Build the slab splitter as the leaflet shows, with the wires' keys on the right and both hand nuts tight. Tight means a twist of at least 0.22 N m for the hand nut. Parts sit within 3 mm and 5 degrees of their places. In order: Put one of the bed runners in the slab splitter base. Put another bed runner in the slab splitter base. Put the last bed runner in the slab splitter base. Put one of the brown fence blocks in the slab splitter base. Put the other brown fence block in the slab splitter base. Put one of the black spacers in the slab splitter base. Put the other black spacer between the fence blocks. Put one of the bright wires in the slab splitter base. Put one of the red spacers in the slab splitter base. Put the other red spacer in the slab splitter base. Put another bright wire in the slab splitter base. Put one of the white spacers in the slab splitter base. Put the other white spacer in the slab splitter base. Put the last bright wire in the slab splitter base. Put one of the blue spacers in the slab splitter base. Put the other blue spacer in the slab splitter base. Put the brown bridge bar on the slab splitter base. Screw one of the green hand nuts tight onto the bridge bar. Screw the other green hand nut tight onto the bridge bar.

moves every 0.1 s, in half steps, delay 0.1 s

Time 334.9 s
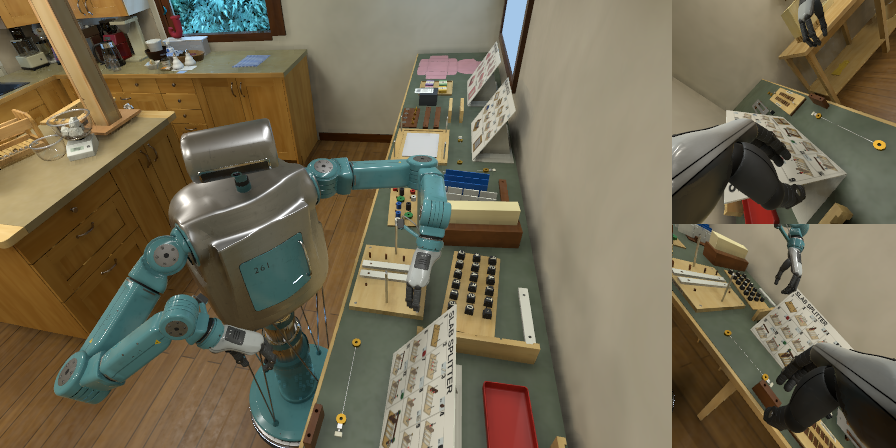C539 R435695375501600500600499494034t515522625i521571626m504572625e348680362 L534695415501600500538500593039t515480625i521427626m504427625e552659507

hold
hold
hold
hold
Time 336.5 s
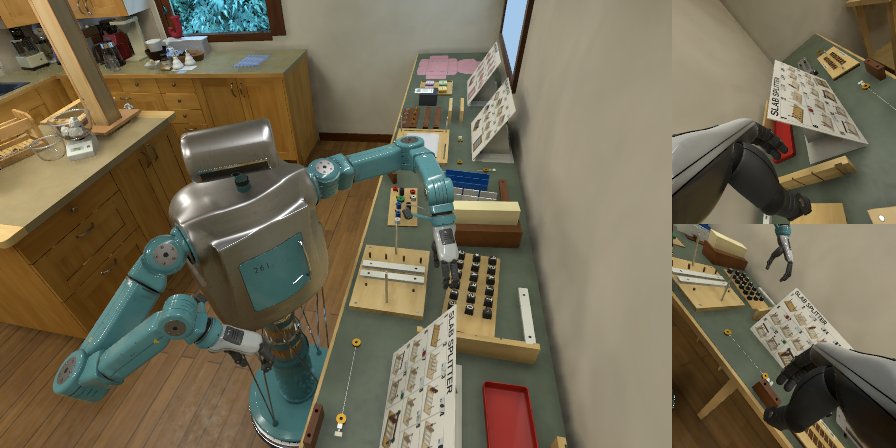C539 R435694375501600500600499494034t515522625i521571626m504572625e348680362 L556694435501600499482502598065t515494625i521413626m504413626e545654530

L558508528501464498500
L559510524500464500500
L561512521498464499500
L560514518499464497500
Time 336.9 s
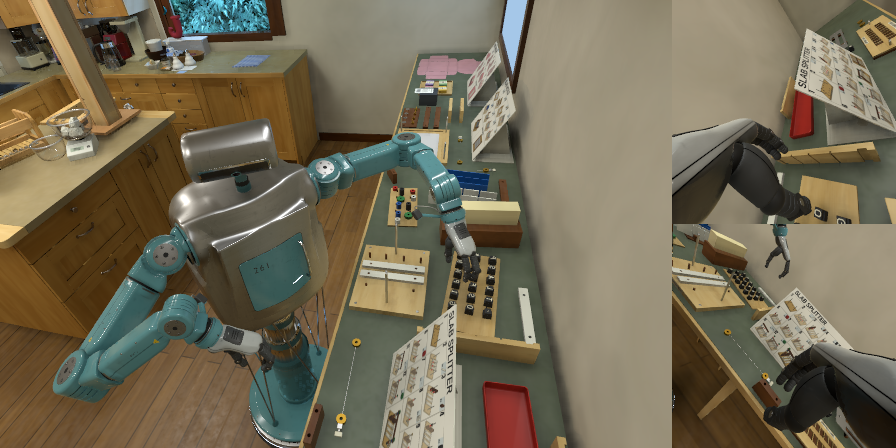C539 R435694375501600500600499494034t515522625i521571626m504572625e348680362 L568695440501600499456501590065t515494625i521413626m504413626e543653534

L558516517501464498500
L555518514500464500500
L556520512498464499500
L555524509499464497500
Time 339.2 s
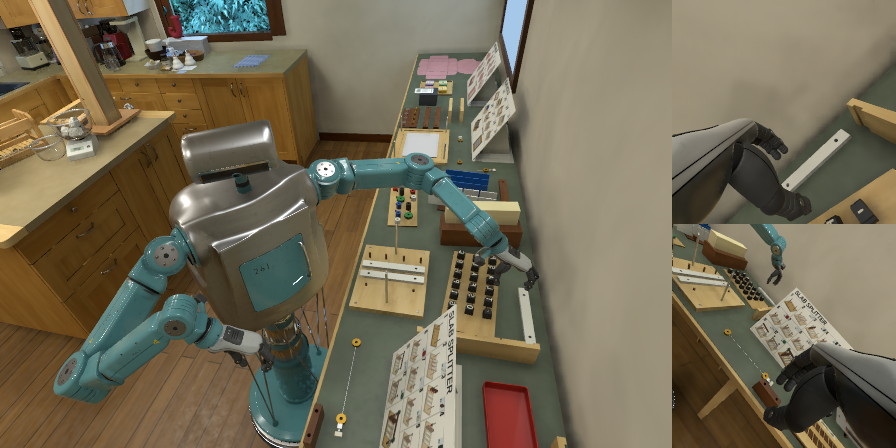C539 R435694375501600500600499494034t515522625i521571626m504572625e349681362 L610722446503600499404504527065t515494625i521413626m504413626e549663516

L538542504500498500500
L542554504
L538556504
L531558503501498498500
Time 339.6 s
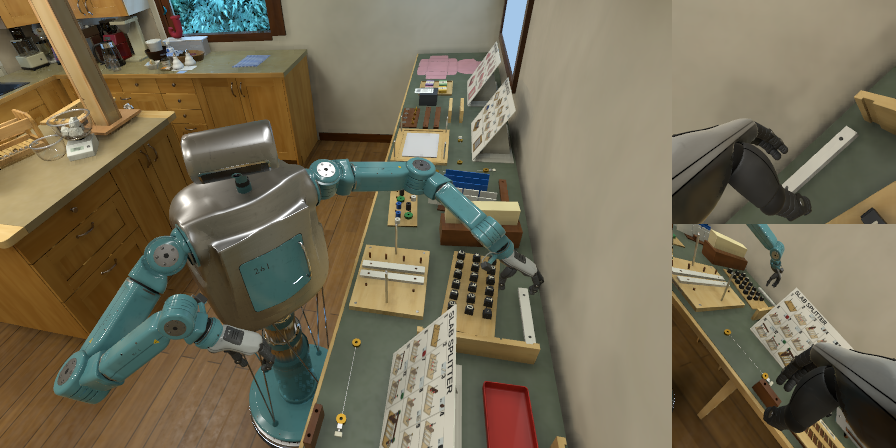C539 R435694375501600500600499494034t515522625i521571626m504572625e349680362 L616729446503600499403503526065t515494625i521413626m504413626e550666512

L525562502
L518564499
L512562499
L505538498
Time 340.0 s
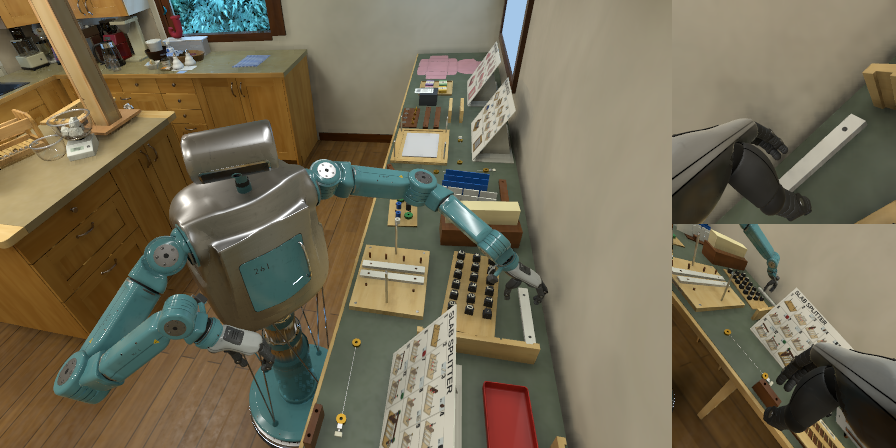C539 R435694375501600500600499494034t515522625i521571626m504572625e349680362 L622742447503600500403503525065t515494625i521413626m504413626e549673505

hold
L500500500
hold
hold
hold
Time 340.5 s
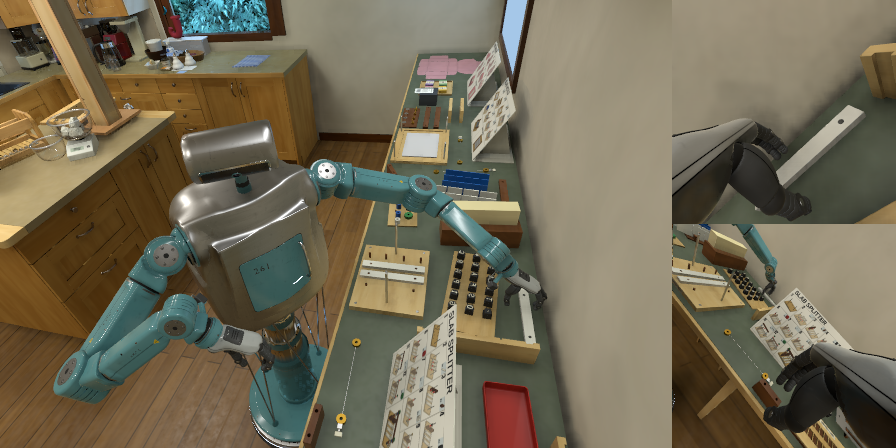C539 R435694375501600500600499494034t515522625i521571626m504572625e349680362 L622747446504600500403504525065t515494625i521413626m504413626e549675502

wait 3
L500504500
L500510500
L498514499
L501514498
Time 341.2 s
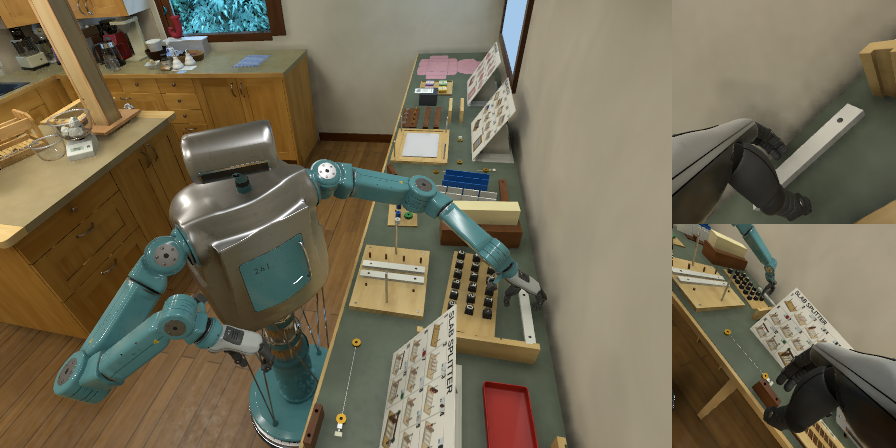C539 R435694375501600500600499494034t515522625i521571626m504572625e349680362 L622748446504600500403504525065t515494625i521413626m504413626e549676502

L500514500500498500500
L500512500
L500508500
hold
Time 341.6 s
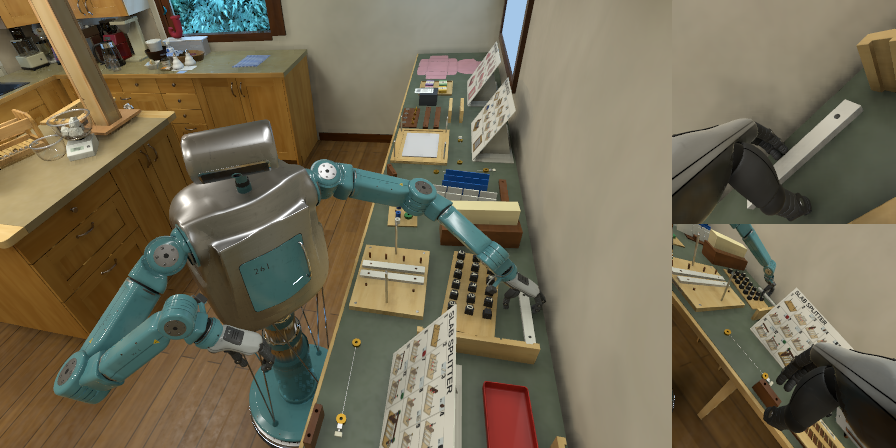C539 R435694375501600500600499494034t515522625i521571626m504572625e349681362 L622751446504600500403504524065t515494625i521413626m504413626e548677501

hold
Lt500499500i500501500m500503500
Lt500496500i500503500m500505500
hold
Li500504500m500505500
Lt500497500i500504500m500505500
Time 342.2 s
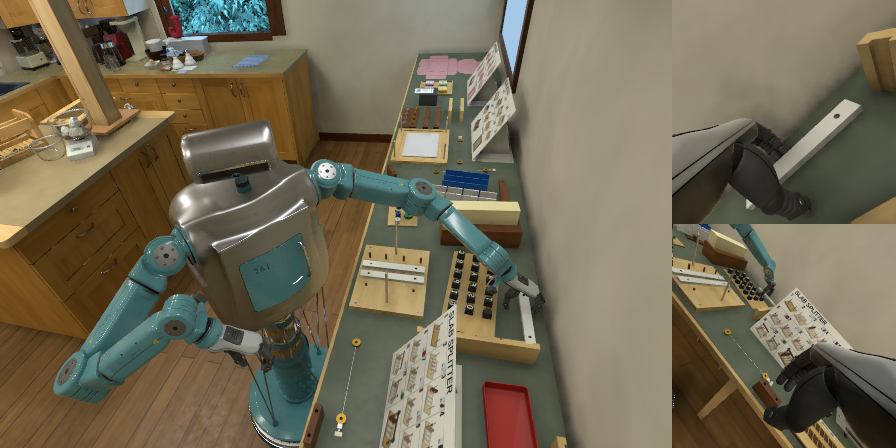C539 R435694375501600500600499494034t515522625i521571626m504572625e349680362 L622751446504600500403504524060t515492625i521415626m504417626e548677500

Lt500496500i500504500m500506500
Li500504500m500506500
Lt500496500i500505500m500506500
Lt500496500i500505500m500506500
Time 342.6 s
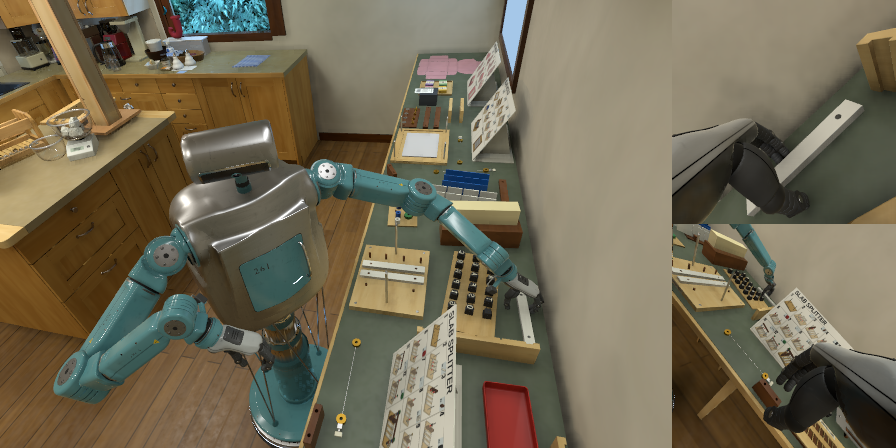C539 R435694375501600500600499494034t515522625i521571626m504572625e349681362 L622751446504600500403504524052t515489625i521420626m504423626e548677500

Lt500496500i500506500m500506500
Lt500495500i500506500m500506500
Lt500495500i500506500m500506500
Lt500495500i500506500m500506500
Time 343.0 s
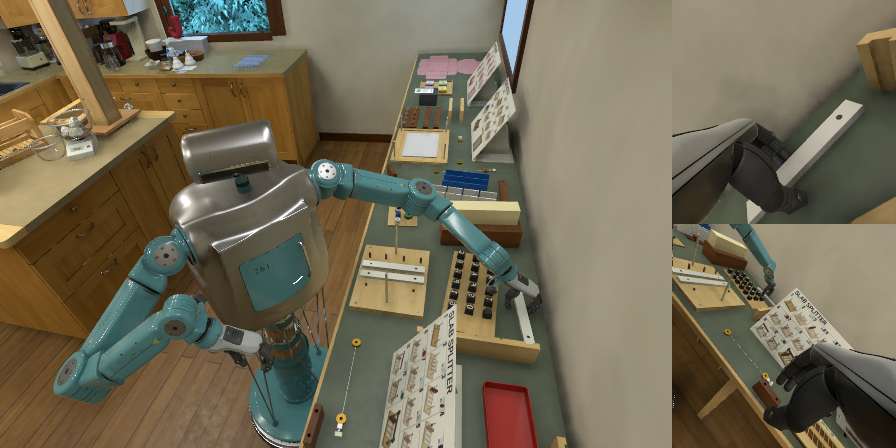C539 R435694375501600500600499494034t515522625i521571626m504572625e349680362 L622751446504600500403504524042t515485625i521427626m504430626e548677500

Lt500495500i500507500m500506500
Lt500494500i500507500m500506500
Lt500494499i500507499m500507499
Lt500493499i500507499m500507499
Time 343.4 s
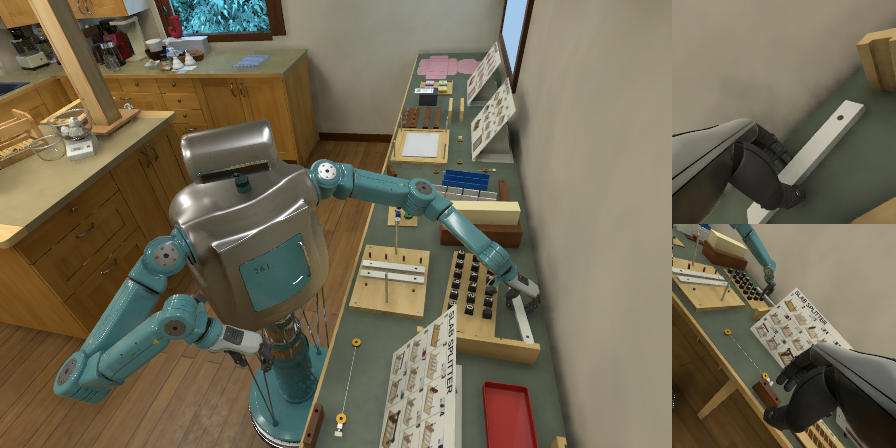C539 R435694375501600500600499494034t515522625i521571626m504572625e349680362 L622751446504600500403504524029t515480625i521435626m504437626e548677500

Lt500498499i500502499m500502499
Lt501488498i500506498m500503498
Lt502477495i500512496m500506497
Lt503470491i499517494m500509496
